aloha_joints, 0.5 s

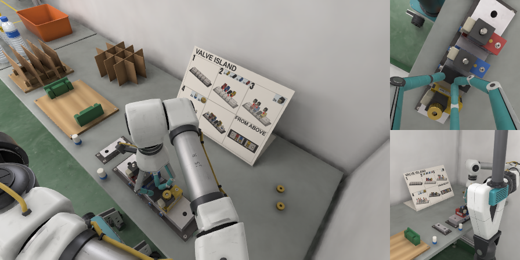R joints 81 77 -70 137 -87 96 -121, 309 -252 78, 0 1 -100, 100 0 0, 13, tips 0 -29 199, 5 1 200, -5 2 200. Torso joints 305. Base. Camera 134 -532 696, 51 42 -75, 65 -76 2
[1.409, 1.348, -1.223, 2.388, -1.519, 1.683, -2.106, 0.08, 0.000, -0.029, 0.199, 0.005, 0.001, 0.200, -0.005, 0.002, 0.200, 0.305, 0.000, 0.000, 0.000]

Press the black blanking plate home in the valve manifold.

[1.399, 1.349, -1.228, 2.390, -1.530, 1.675, -2.105, 0.00, 0.000, -0.018, 0.199, 0.003, 0.001, 0.200, -0.003, 0.002, 0.200, 0.305, 0.000, 0.000, 0.000]
